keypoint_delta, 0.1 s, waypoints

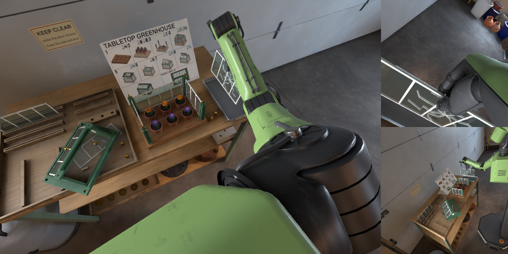R 168 527 583, -13 99 -4, 91 14 40, 0, tips 15 41 125, 24 54 126, 6 54 125, -10 38 59. Base. Camera 738, 0 87 49, 100 0 0

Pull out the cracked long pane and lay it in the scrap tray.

R499535500501500501501500501t501512495i499494498m500495498r500500501 B500500500
